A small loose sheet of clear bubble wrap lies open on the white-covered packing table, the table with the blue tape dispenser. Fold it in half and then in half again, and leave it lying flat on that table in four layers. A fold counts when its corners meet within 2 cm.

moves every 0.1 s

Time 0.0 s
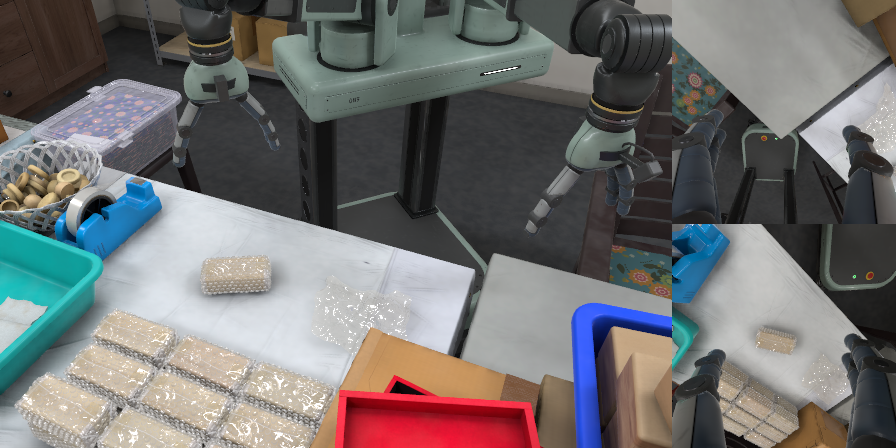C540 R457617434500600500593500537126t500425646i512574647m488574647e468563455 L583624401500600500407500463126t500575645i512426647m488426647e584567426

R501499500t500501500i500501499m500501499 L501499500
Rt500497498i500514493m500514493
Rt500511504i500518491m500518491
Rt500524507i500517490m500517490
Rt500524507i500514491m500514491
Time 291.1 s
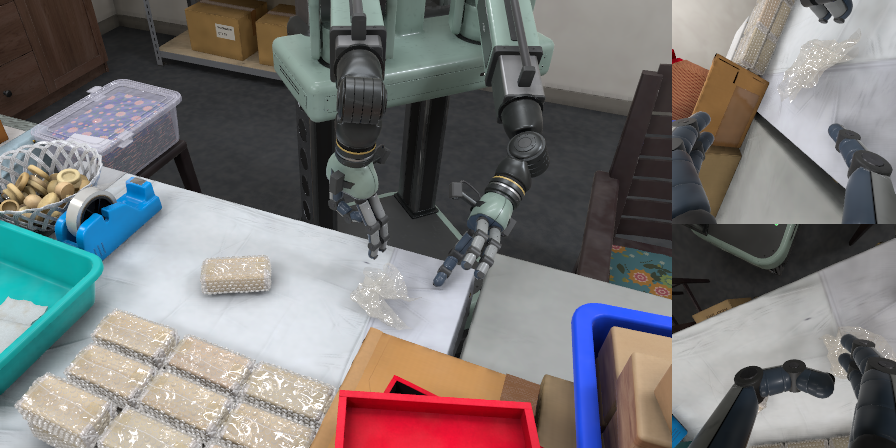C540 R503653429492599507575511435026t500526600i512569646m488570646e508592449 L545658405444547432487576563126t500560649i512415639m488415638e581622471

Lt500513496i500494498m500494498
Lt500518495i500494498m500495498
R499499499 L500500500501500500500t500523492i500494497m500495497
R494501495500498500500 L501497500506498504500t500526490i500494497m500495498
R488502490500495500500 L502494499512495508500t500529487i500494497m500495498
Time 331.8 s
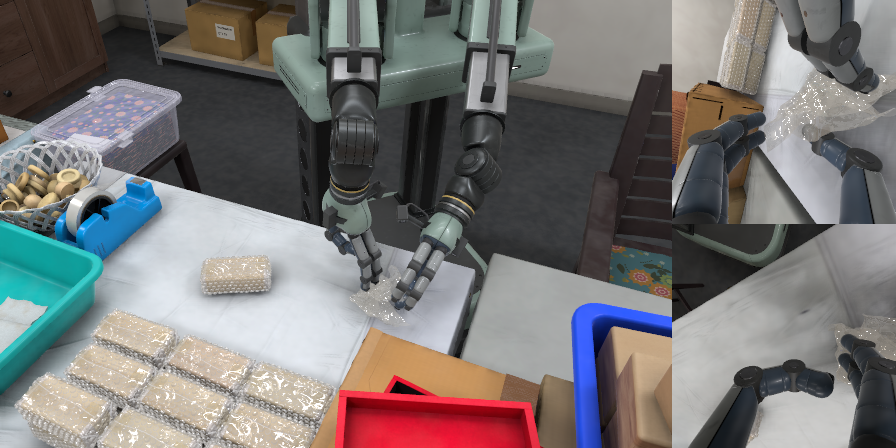C540 R501666424492599508570511429026t500526600i512570646m488569646e506603444 L526663397447550431502581558040t500529645i512472647m488472647e563625462

L509497502
L511496502
L513496503
L515495503
L517495503
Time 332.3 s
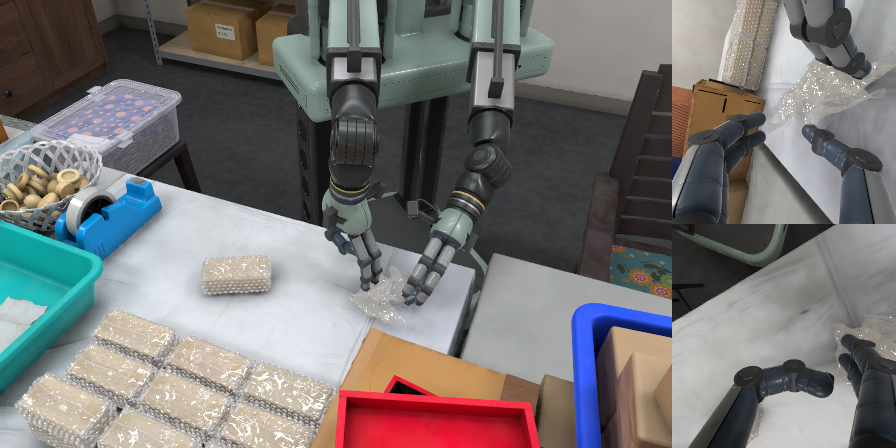C540 R501666424492599508570511429026t500526600i512570646m488569646e506603444 L530661398447550431502581558040t500529645i512472647m488472647e567624463

L516495502
L512496502
hold
L503499500
hold
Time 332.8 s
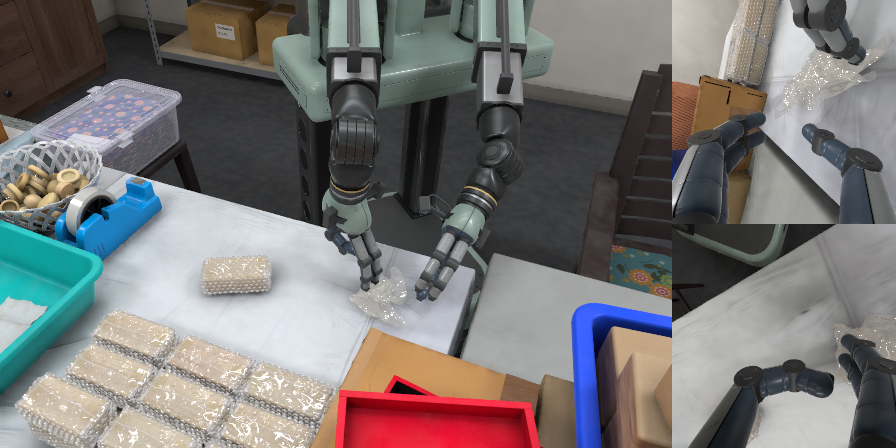C540 R501666424492599508570511429026t500526600i512570646m488569646e506603444 L534660399447550431501581558040t500529645i512472647m488472647e570622464

hold
L497504500
L493509500
L489510500
L488509501499500500500
L488505502
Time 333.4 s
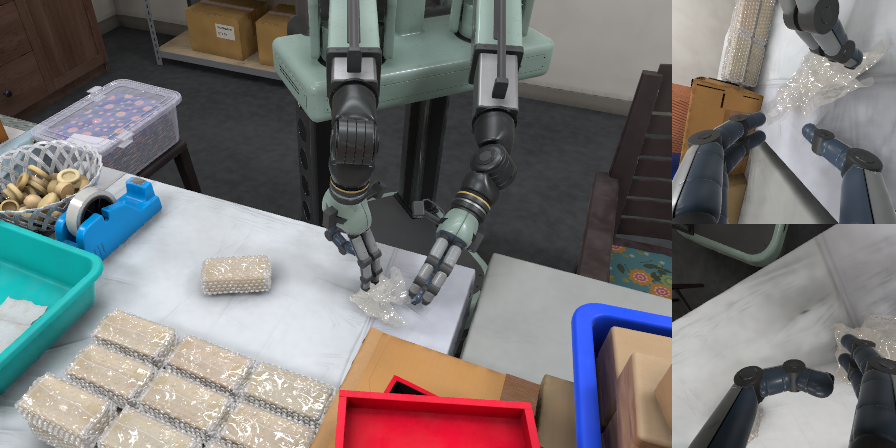C540 R501666424492599508570511429026t500526600i512570646m488569646e506603444 L531663399447550431502581558040t500529645i512472647m488472647e568625464

L487503503
L487501504
L488500504
L489497503
L491494502
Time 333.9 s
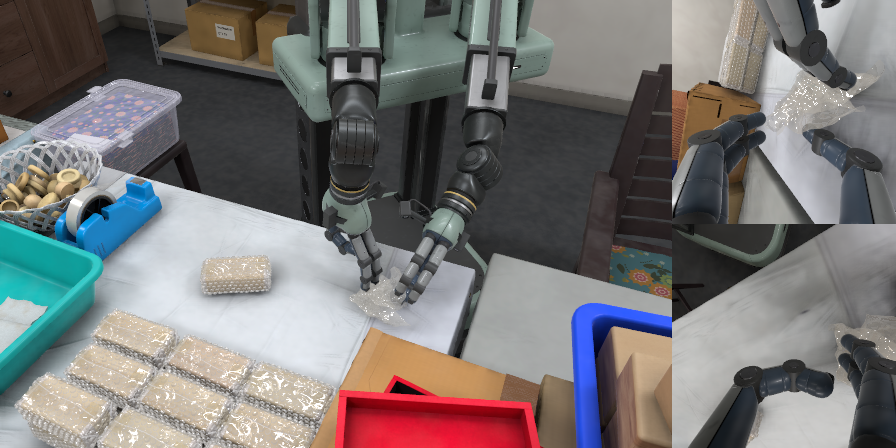C540 R501666424492599508570511429026t500526600i512570646m488569646e506603444 L526663401447550431501582558040t500529645i512472647m488472647e564625466

L494491501
L496490500
L497489499
L497489499
L498491499
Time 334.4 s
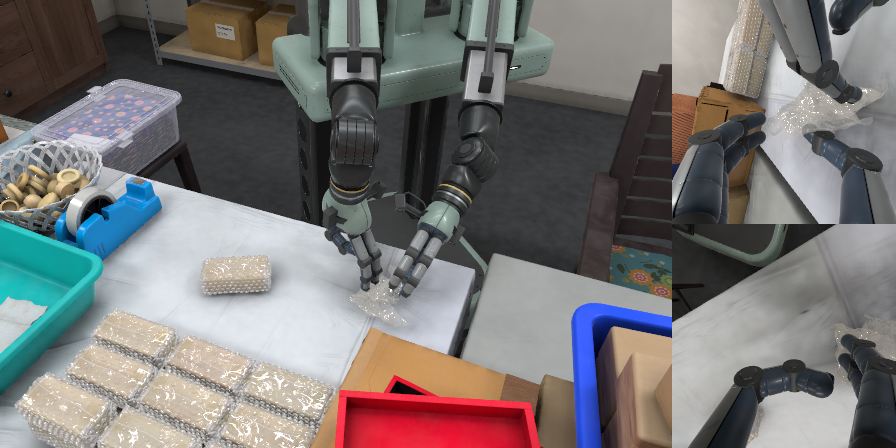C540 R501666424492599508570511429026t500526600i512570646m488569646e506603444 L524659401447550431502582557040t500529645i512472647m488472647e562622466

hold
hold
hold
hold
L501500498t500512500i500488500m500488500
L501500496501499500500
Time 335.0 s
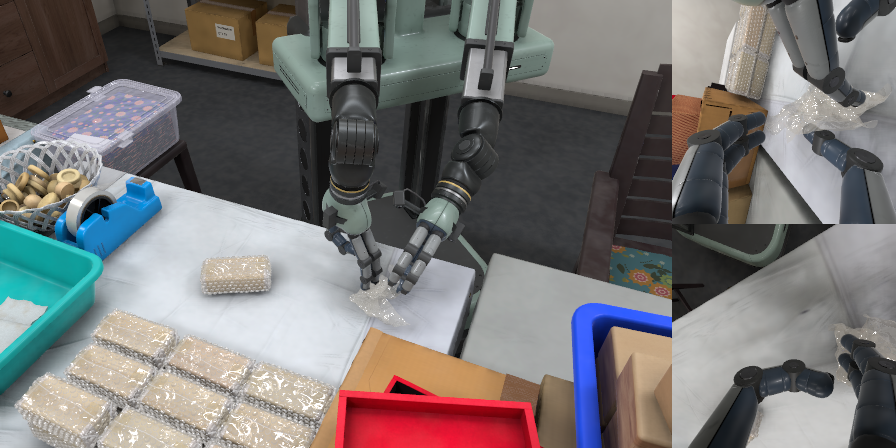C540 R501666424492599508570511429026t500526600i512570646m488569646e506603444 L524658401447549431502582558045t500531646i512470647m488470647e562621466

L502500495
L502500495
hold
hold
hold
hold
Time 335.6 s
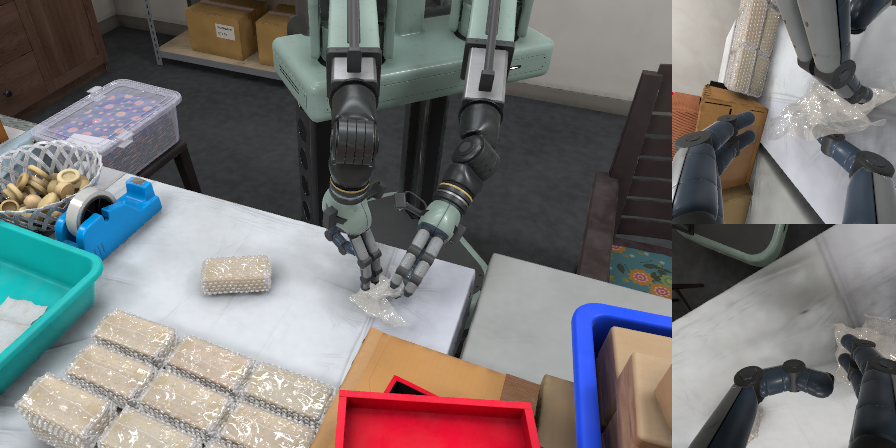C540 R501666424492599508570511429026t500526600i512570646m488569646e506603444 L524658399448550431501581558063t500541645i512461647m488460647e562621465

hold
L498499501496504494500
L496499502492508489500
L494498503489511485500
L493498503488512485500
L495498502491509488500
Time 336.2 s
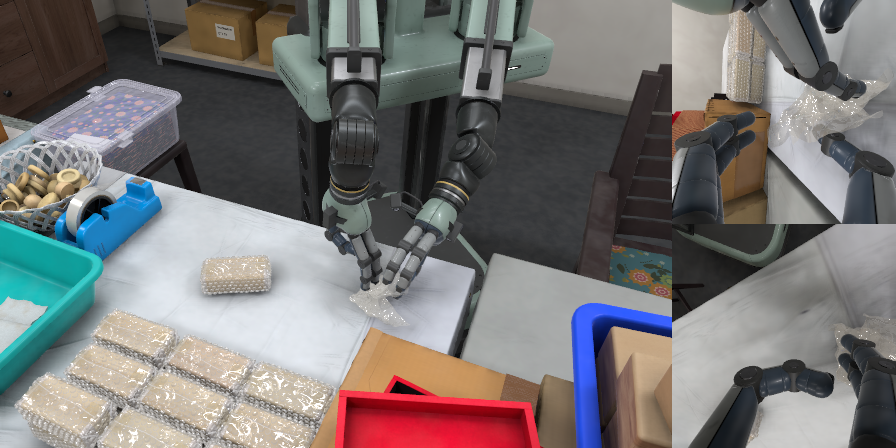C540 R501666424492599508570511429026t500526600i512570646m488569646e506603444 L523658400448550431518585549063t500541645i512461647m488460647e561621465

hold
hold
hold
hold
L501501501t500495500i500505500m500505500
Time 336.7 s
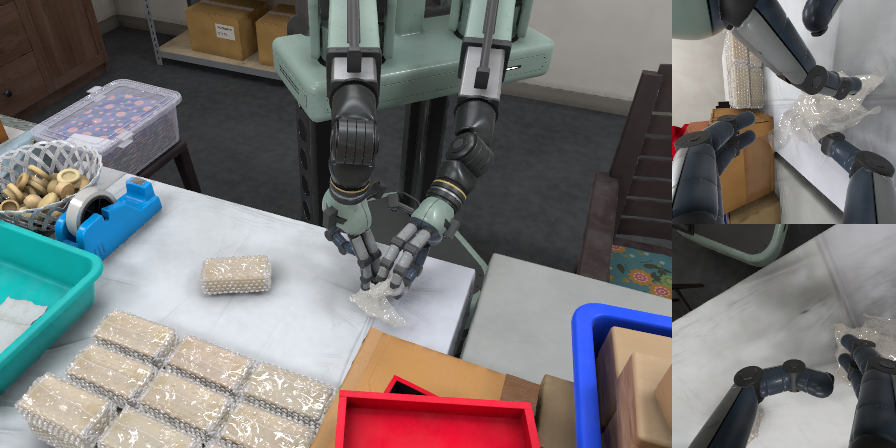C540 R501666424492599508570511429026t500526600i512570646m488569646e506603444 L522658400448550431525586544063t500541645i512461647m488460647e560621466

L501502502500500501500
L502503502t500495500i500505500m500505500
L502503502t500495500i500505500m500505500
L502503501t500495500i500505500m500505500
L502503501t500495500i500505500m500505500
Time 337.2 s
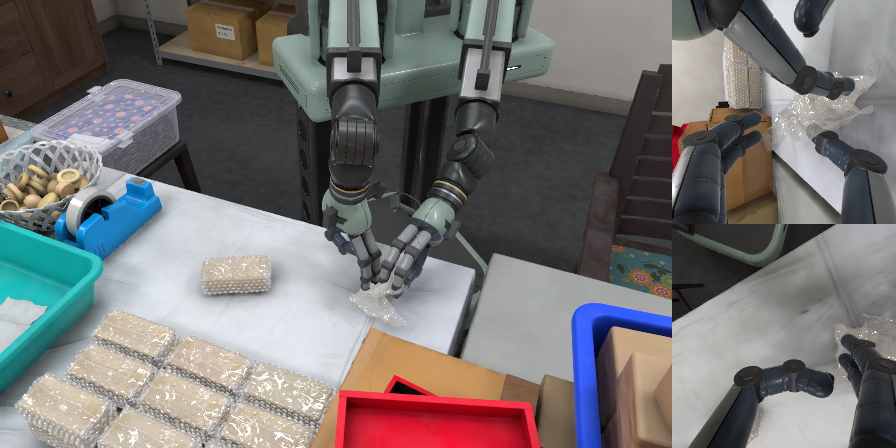C540 R501666424492599508570511429026t500526600i512570646m488569646e506603444 L522659401447550431525586544047t500533646i512468647m488468647e561622466

L502503501t500495500i500505500m500506500
L501503501t500495500i500505500m500506500
L501503500500500501500t500495500i500505500m500506500
L501503498501499502500t500495500i500505500m500506500
L501503496502498503500t500495500i500505500m500506500
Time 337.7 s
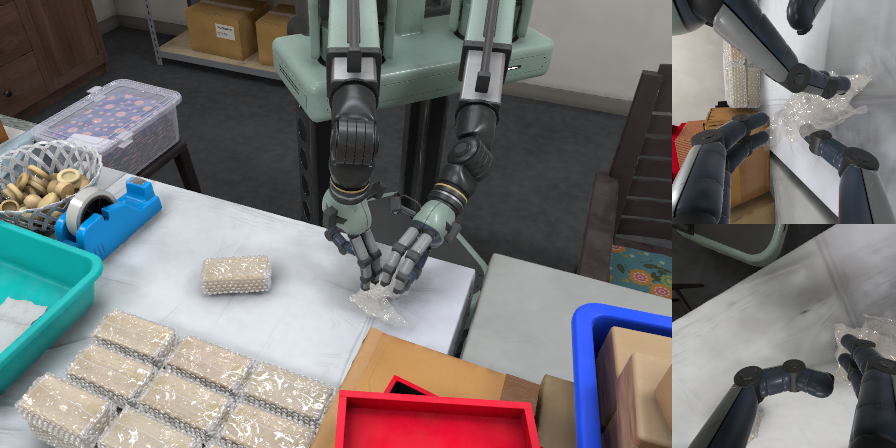C540 R501666424492599508570511429026t500526600i512570646m488569646e506603444 L523660401447550431523587544032t500525646i512476647m488477647e561623467

L501503495503498503500t500495500i500505500m500506500
L501503495503498503500t500495500i500505500m500506500
L501503495502498503500t500495500i500505500m500506500
L500503496502498503500t500495500i500505500m500506500
L500503496502497503500t500495500i500505500m500506500
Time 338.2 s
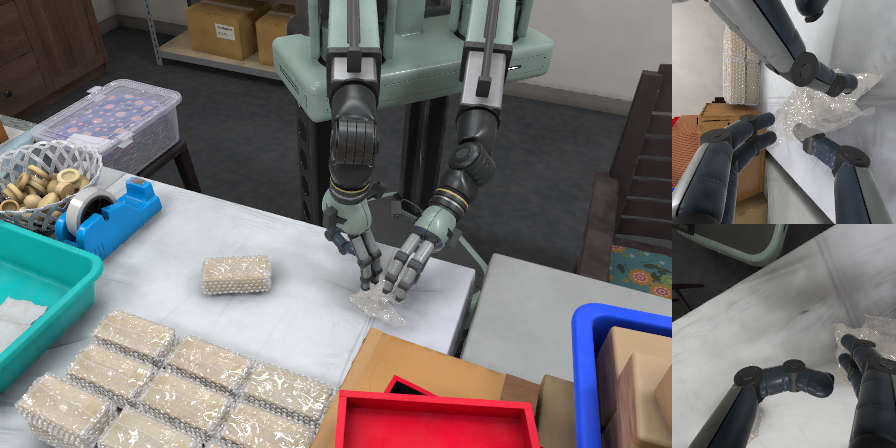C540 R501666424492599508570511429026t500526600i512570646m488569646e506603444 L523662400447550431518586548017t500518646i512483647m488485647e561624465

L500503496503497503500t500495500i500505500m500506500
L500503497503498503500t500495500i500505500m500506500
L500503497502498503500t500495500i500506500m500506500
L501503497502498503500t500495500i500506500m500506500
L500503497502498503500t500495500i500506500m500506500
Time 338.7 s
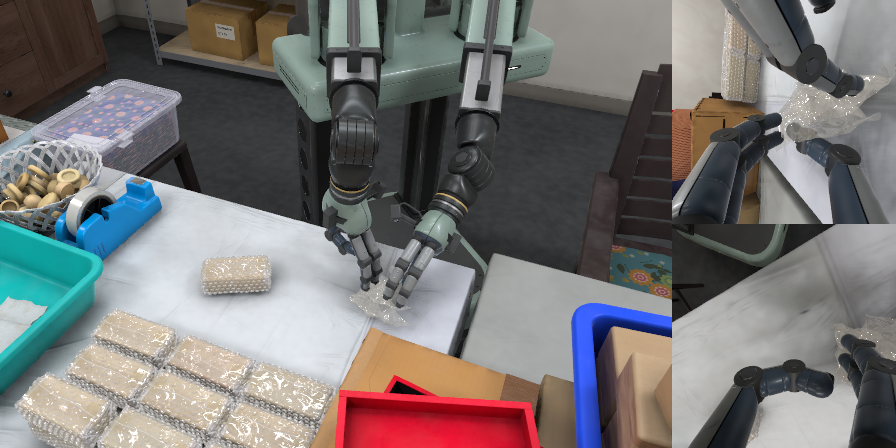C540 R501666424492599508570511429026t500526600i512570646m488569646e506603444 L523663398447550431513585551002t500511646i512490647m488494647e561625464

L500502497502498503500t500494500i500506500m500507500
L500503499t500494499i500507499m500506499
L501503500501499501500t500498499i500508499
L501503501t500494497i500504498m500507497
L501503502t500490496i500506497m500510496
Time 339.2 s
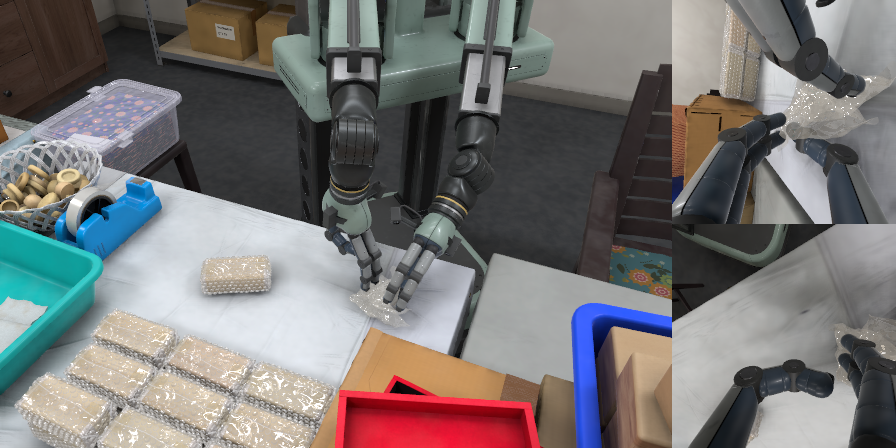C540 R501666424492599508570511429026t500526600i512570646m488569646e506603444 L523664398447550431510584553000t500511647i512494648m488495649e561626463

Lt500485494i500509495m500512494
Lt500484493i500510495m500513494
hold
hold
R500492501502502502500
R500481500502504502500
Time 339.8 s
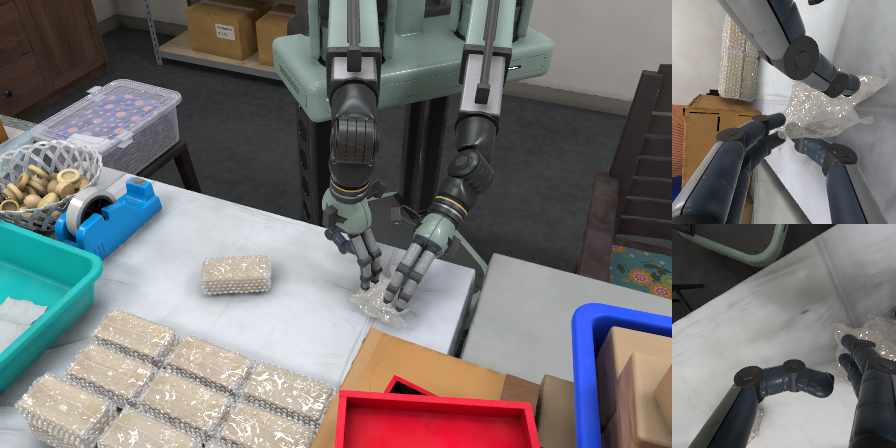C540 R501666424492599508569511429026t500526600i512570646m488569646e506603444 L523665399447550431511584553000t500510647i512494647m488495648e561627464

R499477494503508502500
R498479488504512503500
R498490486503512503500
R498500489503509502500
R499508494
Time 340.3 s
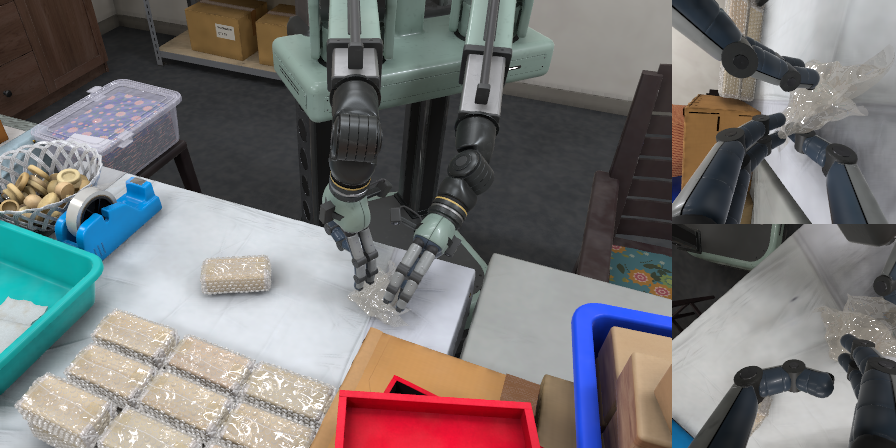C540 R500661420490599513559516421026t500526600i512569647m488569646e507598438 L523665399447550431511584553000t500510647i512494647m488495648e561627464

R499511498
R499512500500501500500
R499511501
R499511501
R498510501
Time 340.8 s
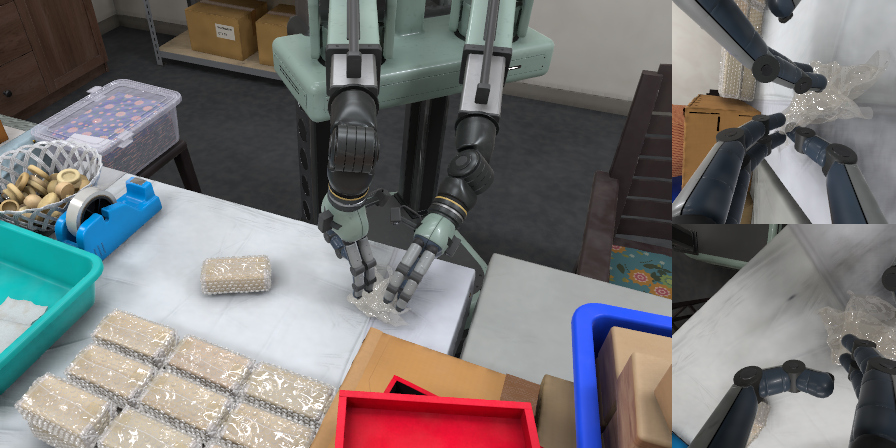C540 R500665420491599513558516420027t500526600i512570646m488571646e506602437 L523665399447550431511584553000t500510647i512494647m488495648e561627464

R498509501t500500501
R499508501
hold
Rt500500499
L500500499
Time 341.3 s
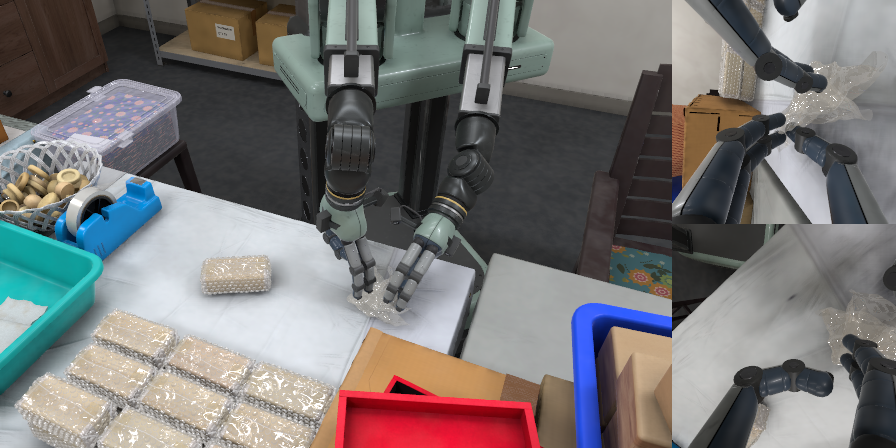C540 R500665420493599511558513420028t500526600i512571646m488571646e505602438 L523665399447550431511584553000t500510647i512494647m488495648e561627464

hold
L499499498501501501500
L498498496504503501500
L497497494506504501500
L496496493507505501500
L496496493507506501500
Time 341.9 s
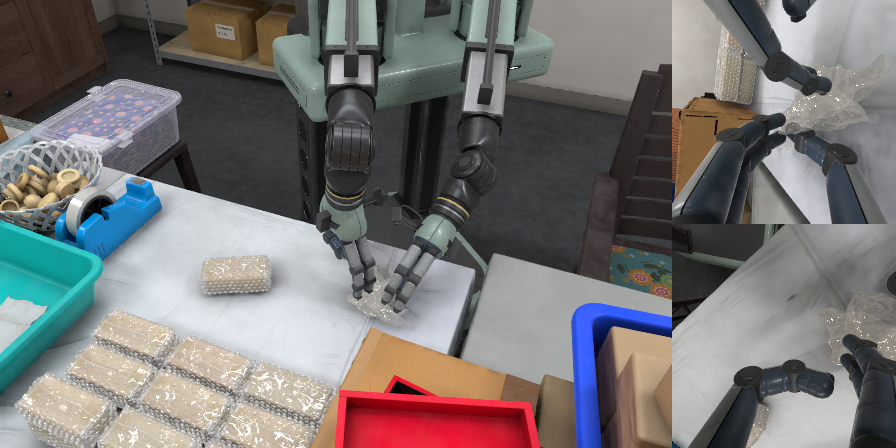C540 R500665420493599511558513420028t500526600i512571646m488571646e505602439 L522664398444552436512582557000t500510647i512494647m488496648e562625460

L496497493507506501500
L496499493507505501500
L495499493507505501500
L495500493506505500500
L495500492506505500500
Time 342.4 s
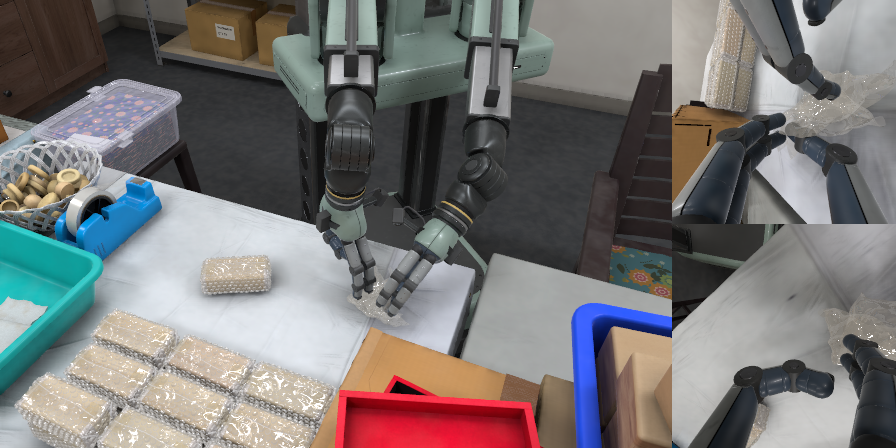C540 R500665420493599511558513420028t500526600i512572646m488571646e505602439 L520664395439557445515576563000t500510647i512494647m488496648e562622452

L495500492506505500500
L495500492507505501500
L496500493506504501500
hold
hold
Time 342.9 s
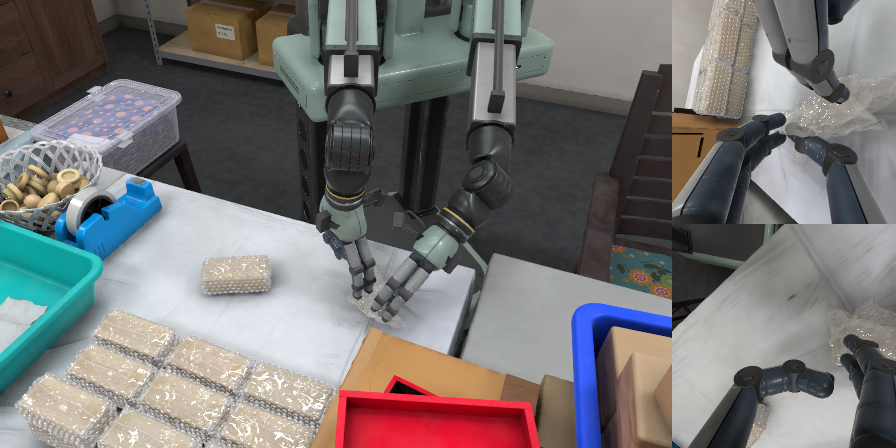C540 R500665420493599511558513420028t500526600i512572645m488571646e505602439 L518664393436561454519571568000t500510647i512494647m488496648e562621445

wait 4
L499500499
hold
L498500499
L499500499
hold
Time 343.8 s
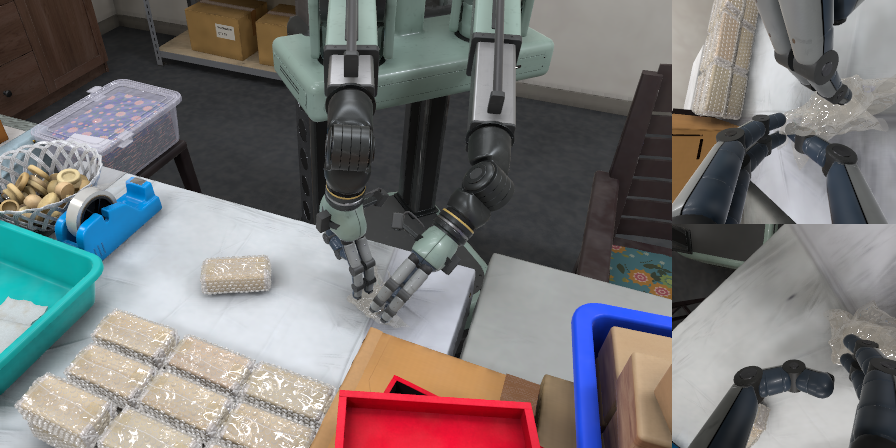C540 R500665420493599511558513420028t500526600i512572645m488571646e505602439 L517664393436561454519571568000t500510647i512494647m488496648e562621445

hold
L501503499501500499500
L501505500501500498500
L502507500501500497500
L502507500501501497500
L501507500
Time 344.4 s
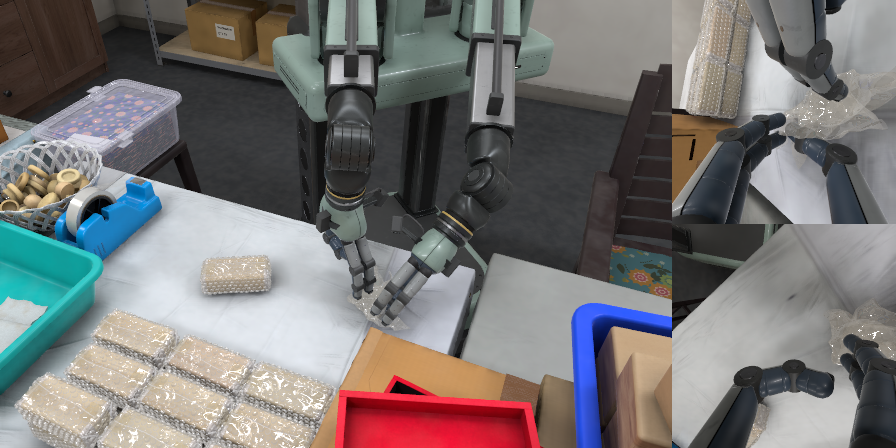C540 R500665420493599511558513420028t500526600i512572645m488571646e505602439 L518666393437564455521570569000t500510647i512494647m488496648e561621444

L501506499501500499500
L500506499
L500505499
L500505500
L500506500
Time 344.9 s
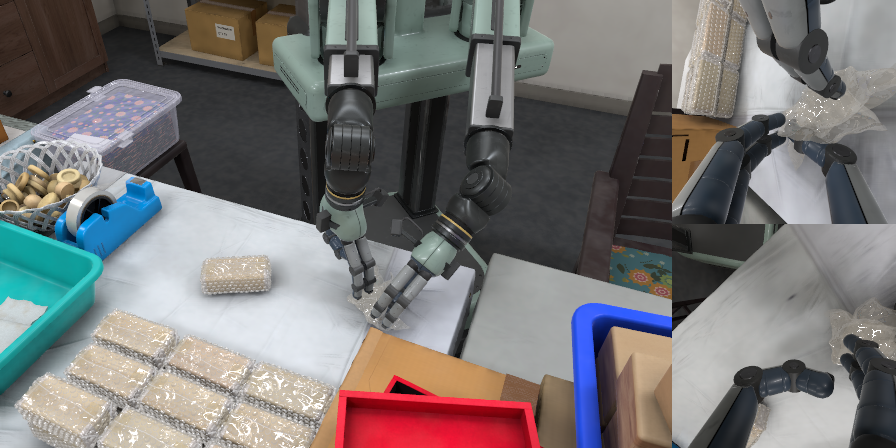C540 R500665420493599511558513420028t500526600i512572645m488571646e505602439 L518667393438564455521569569000t500509646i512493647m488496648e561623444

hold
hold
hold
R500497499
R500489499504500503500
R500483500505500504500
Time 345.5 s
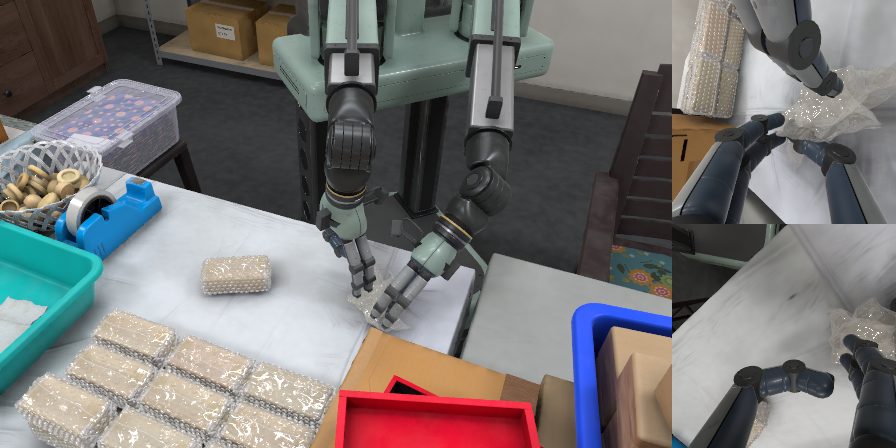C540 R500664420491599512558515420028t500526600i512571646m488570646e505601438 L518668393438564455521569569000t500508646i512493647m488495648e561623444

R500481501506500504500
R501485501
hold
hold
hold
hold
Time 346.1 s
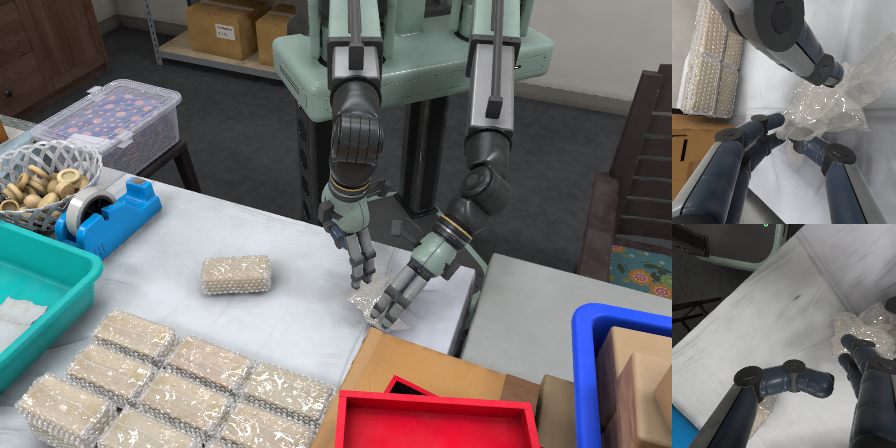C540 R500659421489598516557520421026t500526600i512570646m488569646e507598436 L518668393438564455521569569000t500508646i512493647m488495648e561623444

R501500496500503501500
R502502493501506501500
R502506493
R500510496
R499513499
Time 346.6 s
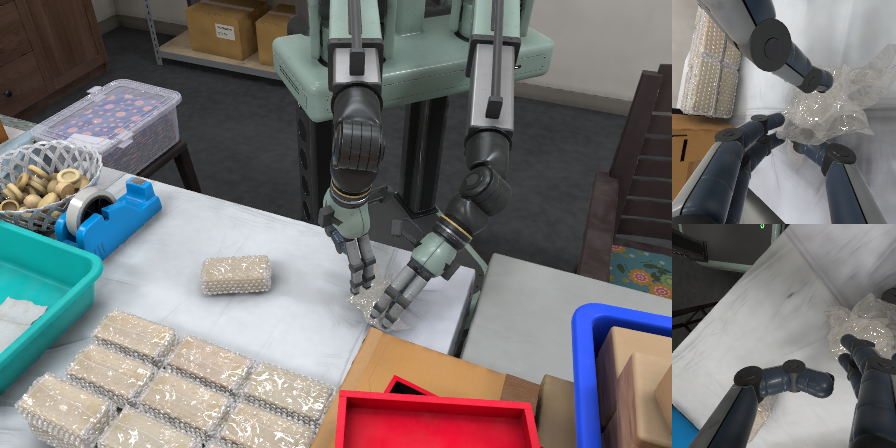C540 R500661419489598518553521418026t500526600i512569647m488569646e507599433 L518668393438564455521569569000t500508646i512493647m488495648e561623444

R498513501500501500500
R498511501
R497510501
R497511502
R497512502
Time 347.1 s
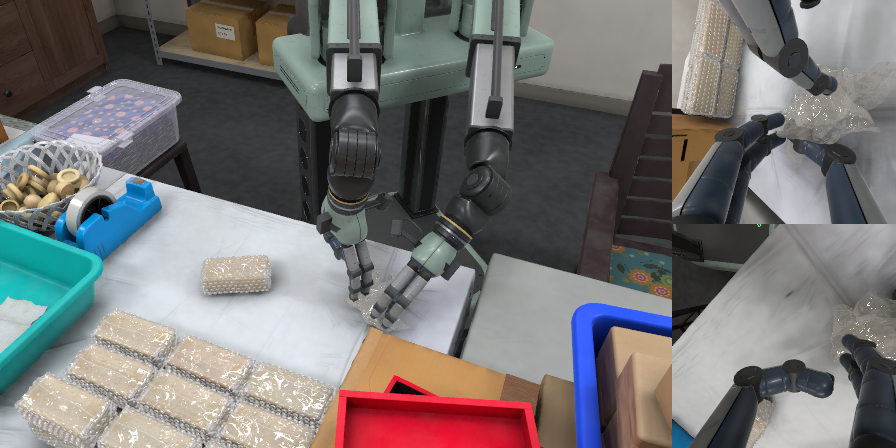C540 R499664420490598516553519417027t500526600i512570646m488571646e506602434 L518668393438564455521569569000t500508646i512493647m488495648e561623444

R497511502
hold
hold
hold
hold
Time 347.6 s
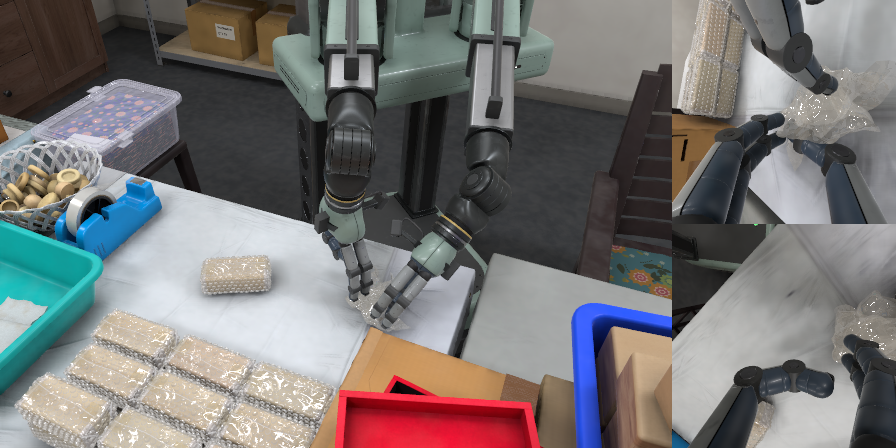C540 R499665420491599514554517417029t500526600i512572645m488573645e505602436 L518668393438564455521569569000t500508646i512493647m488495648e561623444

R500496498505501504500
R503485498506501505500
R508481500508501506500
R512483504509500506500
R510493505
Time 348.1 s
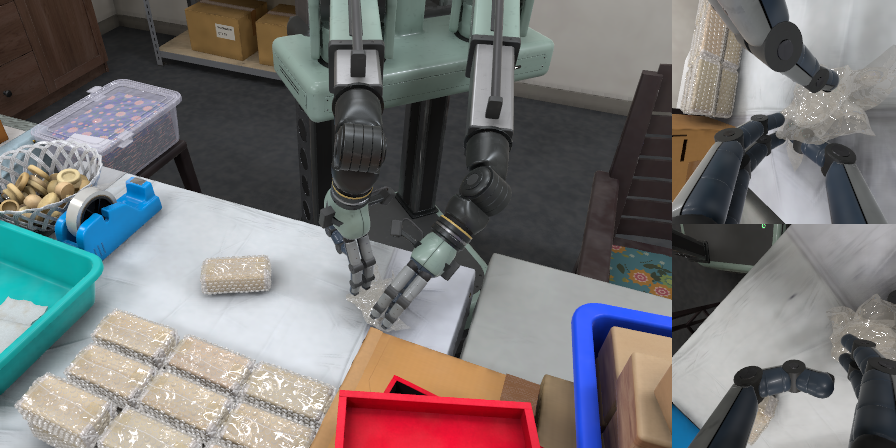C540 R500660420487597520552524418026t500526600i512570646m488570646e508599433 L518668393438564455521569569000t500508646i512493647m488495648e561623444

R507504504
R502511503
R500513502
R499512501
R498512501
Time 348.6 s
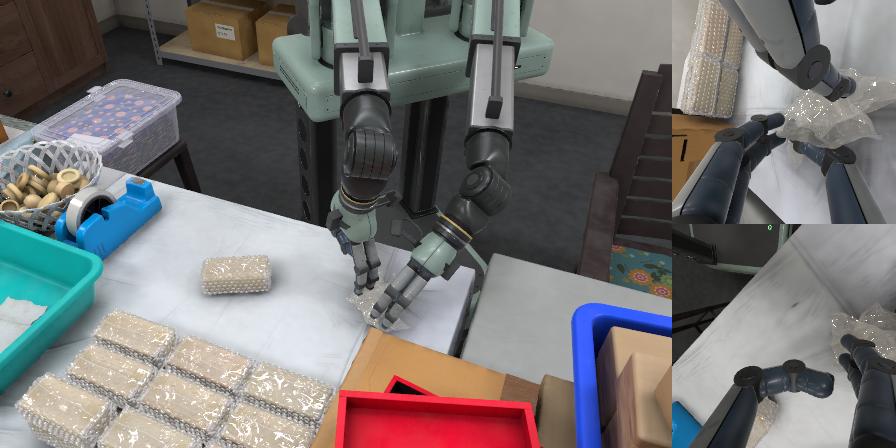C540 R502663422485596522552527419026t500526600i512569646m488570646e510602433 L518668393438564455521569569000t500508646i512493647m488495648e561623444

R498512501
R499510501
R499505501503501502500
R500499500505501503500
R501492499506501503500
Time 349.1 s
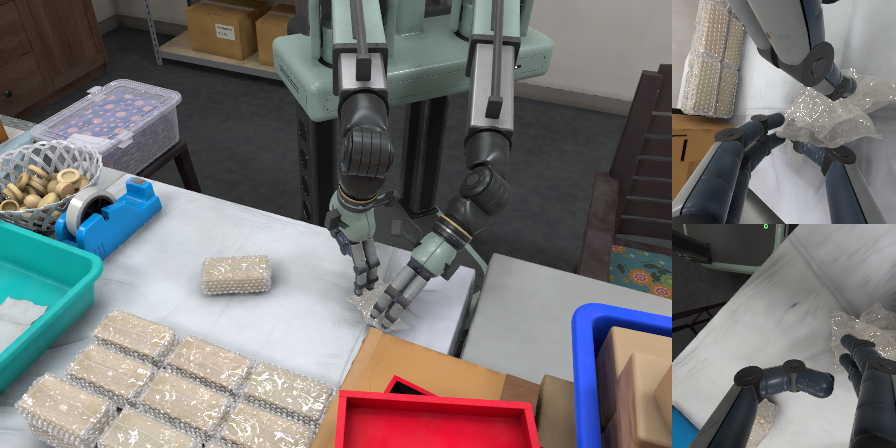C540 R502663422486597520552525418027t500526600i512569646m488570646e510602434 L518668393438564455521569569000t500508646i512493647m488495648e561623444

R503485498507500504500
R508483500507500504500
R513485502507500504500
R514492504506500503500
R511499504
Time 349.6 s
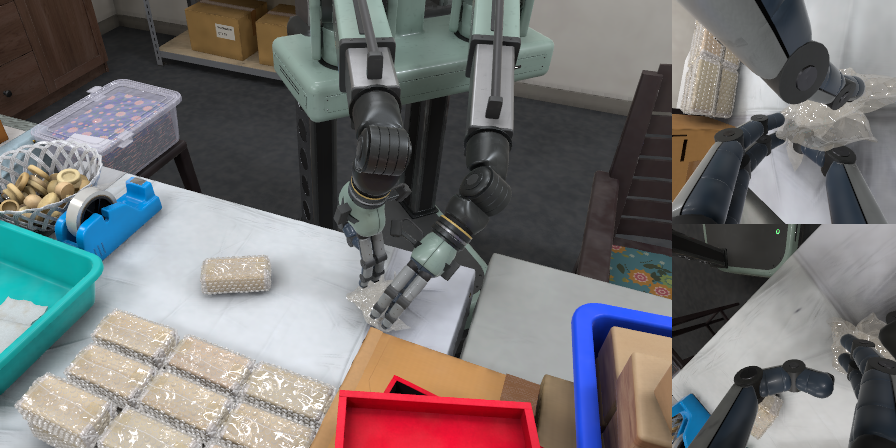C540 R505658423482594528551534421026t500526600i512569647m488569646e514599430 L518668393438564455521569569000t500508646i512493647m488495648e561623444

R507507503
R503511503501500501500
R500513502
R499512502
R499511502
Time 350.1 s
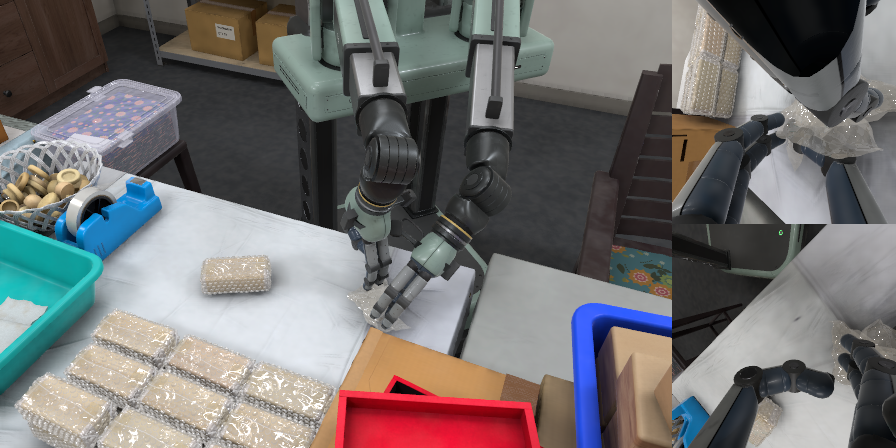C540 R506662424480593530550536421026t500526600i512569646m488569646e516602430 L518668393438564455521569569000t500508646i512493647m488495648e561623444

R499510502
R499509501
R499508501
Rt500500501
hold
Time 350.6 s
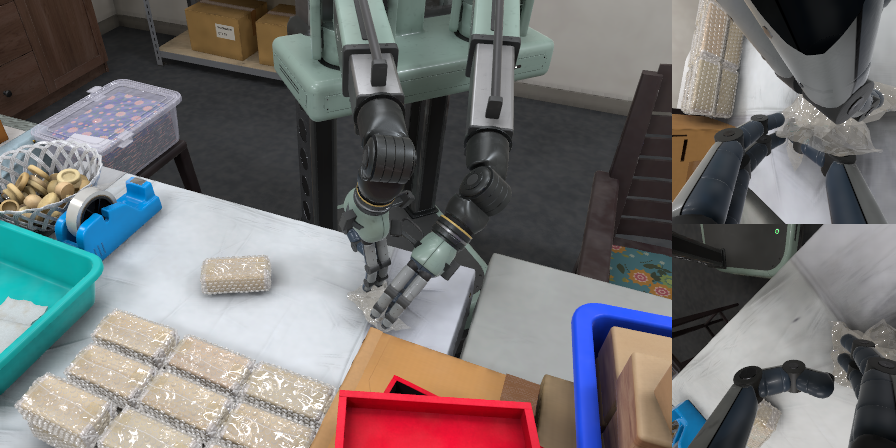C540 R506663424482594527551533420025t500526600i512569646m488569646e515603432 L518668393438564455521569569000t500508646i512493647m488495648e561623444

hold
R499500502498500498500 L501504499503498501500
R498494503493500495500 L501504499505496502500
R497492503489500492500 L501504499506495503500
R498491501487499491500t500501501 L501504499506494504500
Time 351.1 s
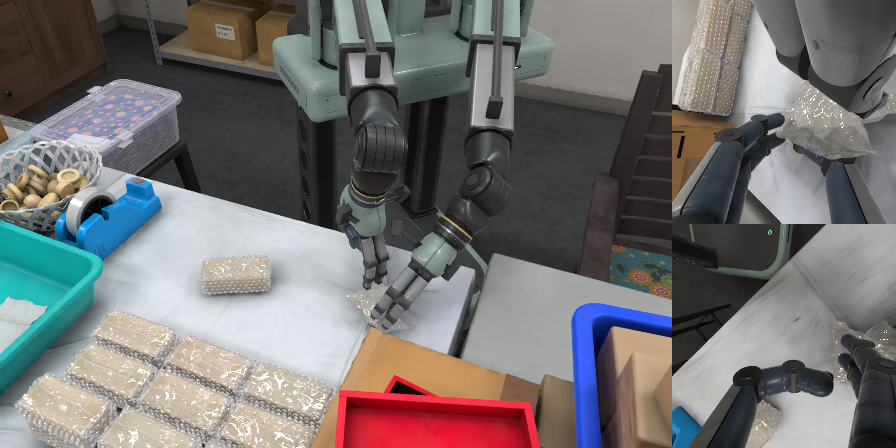C540 R505662425486597521552525418026t500526601i512569646m488569646e513601437 L518668393438564456518567572000t500508646i512493647m488495648e561623444

R498493500486498491500 L501504499507493504500
R499495498487497491500t500501502 L501504499507493504500
R502498495488497492500 L501504499505495503500
R505501491489497493500
R506505491491497494500t500500501
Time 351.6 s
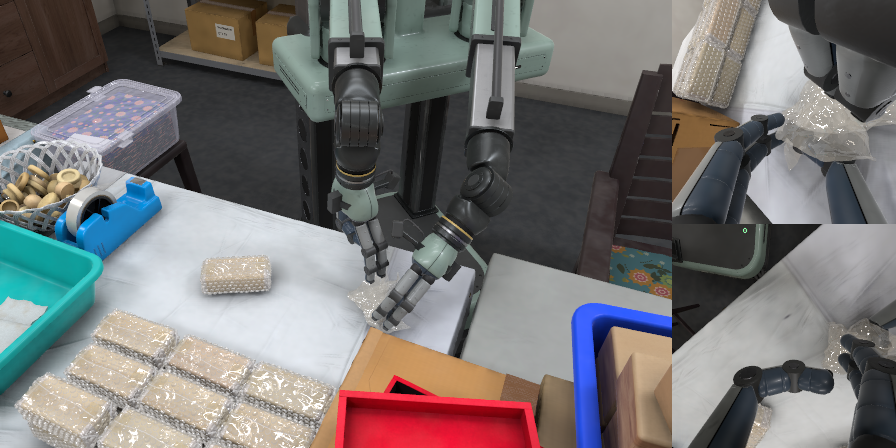C540 R506660423498600503557504418024t500527603i512569647m488569646e507598446 L518668393438564455509562578000t500508646i512493647m488495648e561623444

R506509492494498496500t500499500
R504512495t500499497
R502514498
R501515500t500499497
R500515501
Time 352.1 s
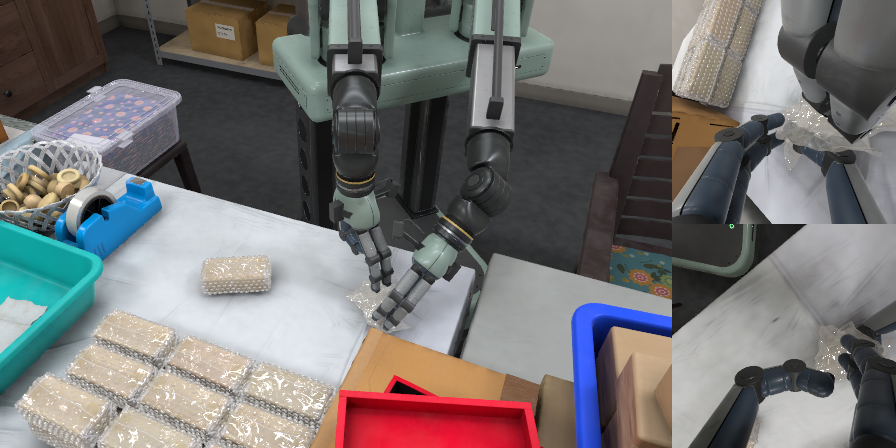C540 R507665421501600498558497419026t500526600i512569647m488569646e507601447 L518668393438564455508562578000t500508646i512493647m488495648e561623444

R499513501
R499511501t500500501
R499510502500500500500
R499511502t500501502
Rt500501500
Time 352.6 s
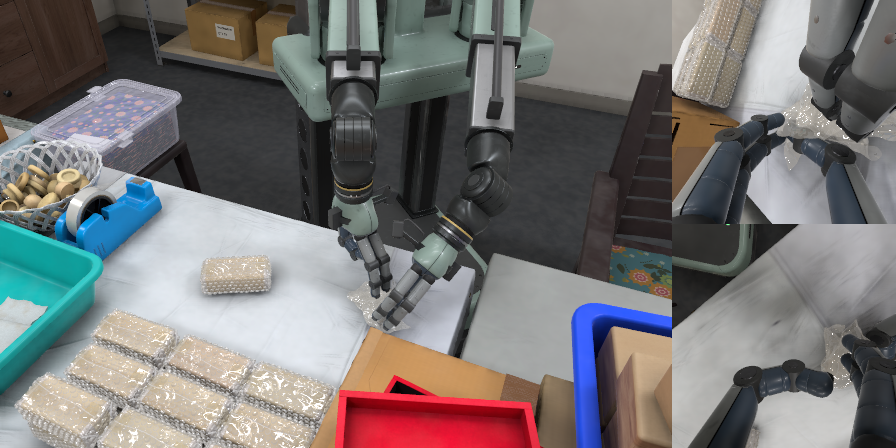C540 R507669422502600496558495419028t500526601i512571646m488572645e506604449 L518668393438564455508562578000t500508646i512493647m488495648e561623443

hold
Rt500500499
R500506500
hold
hold
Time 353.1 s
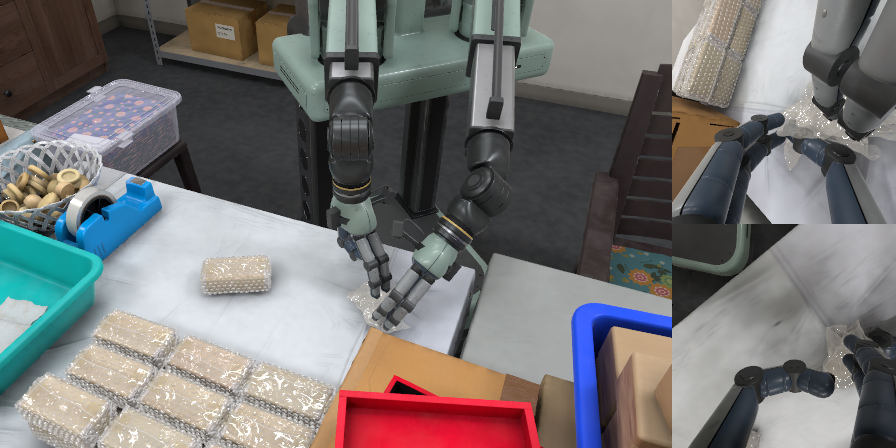C540 R507669422503600494558493419029t500527600i512572645m488574645e505605450 L518668393438564455508562578000t500508646i512493647m488495648e561623443

R500495499503500502500
R500485499
R499479498504502502500
R497478497505504502500
R494482495506507503500
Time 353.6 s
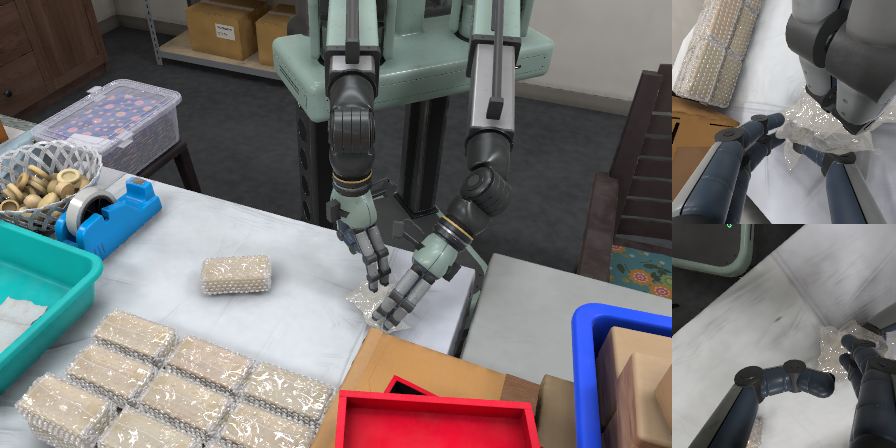C540 R506664422502600497557496418026t500527600i512570646m488570646e506601448 L518668393438564455508562578000t500508646i512493647m488495648e562623444

R490487494507510504500
R489493494507511505500
R490497495506510504500
R492504497504507503500
R495510499t500500501
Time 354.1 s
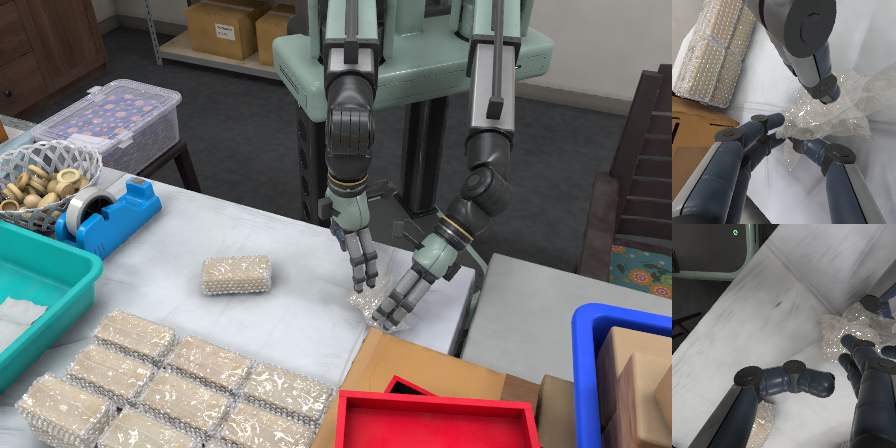C540 R502661420497600505546506411025t500527600i512569646m488570646e505599442 L518668393438564455508562578000t500508646i512493647m488495648e561623444

R497514501t500500502
R497514501
R497512502t500501502
R497511502t500501502
R498510503501500500500
